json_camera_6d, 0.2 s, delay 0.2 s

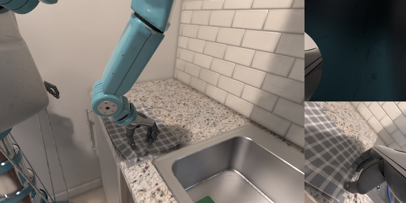R -36 134 533, -5 89 46, 82 -23 53, 39, tips 15 20 125, 21 74 125, 4 74 125. L -500 -5 752, 10 84 54, -84 36 -41, 96, tips 15 12 123, 21 -106 124, 4 -106 125. Camera 1324, 5 -89 -46
{"right": {"position": [-0.036, 0.134, 0.533], "rotation": [-0.572, -0.399, 0.717, 0.819, -0.230, 0.526], "gripper": 0.039, "thumb": [0.015, 0.020, 0.125], "index": [0.021, 0.074, 0.125], "middle": [0.004, 0.074, 0.125]}, "left": {"position": [-0.500, -0.005, 0.752], "rotation": [0.536, 0.409, -0.739, -0.838, 0.364, -0.407], "gripper": 0.096, "thumb": [0.015, 0.012, 0.123], "index": [0.021, -0.106, 0.124], "middle": [0.004, -0.106, 0.125]}}

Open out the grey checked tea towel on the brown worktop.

{"right": {"position": [0.026, 0.119, 0.570], "rotation": [-0.552, -0.405, 0.729, 0.833, -0.219, 0.508], "gripper": 0.039, "thumb": [0.015, 0.020, 0.125], "index": [0.021, 0.073, 0.125], "middle": [0.004, 0.074, 0.125]}, "left": {"position": [-0.500, -0.005, 0.752], "rotation": [0.536, 0.408, -0.739, -0.838, 0.364, -0.407], "gripper": 0.096, "thumb": [0.015, 0.012, 0.123], "index": [0.021, -0.106, 0.124], "middle": [0.004, -0.106, 0.125]}}
